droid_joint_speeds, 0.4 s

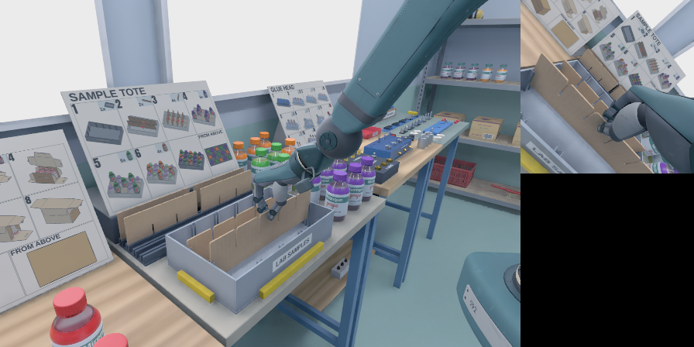R joints 40 15 135 -13 -6, 426 -292 81, 5 -12 -99, 81 -57 11, 0, tips 15 41 123, 20 53 125, 5 53 125. Torso joints 610. Base. Camera 438 308 412, 1 -93 -37, -100 -2 3

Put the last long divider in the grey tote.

[0.00, 0.08, 0.00, -0.08, 0.00, 1.00, -0.002, -0.001, 0.001, 0.000, 0.000, 0.000, -0.002, -0.001, 0.002, 0.000, 0.000, 0.000, 0.000]
